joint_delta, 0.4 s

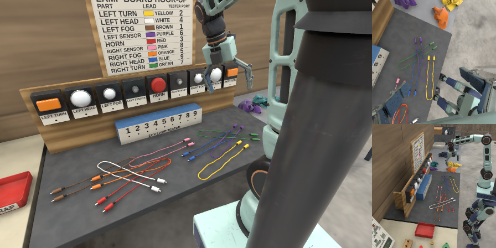R joints -16 5 -19 102 -19 76 49, 423 -108 299, -5 -34 -94, -72 -64 27, 138. Torso joints 359. Base. Camera -158 268 558, 81 -28 -52, -33 -94 -1

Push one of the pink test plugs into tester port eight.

R477562592490461463804500
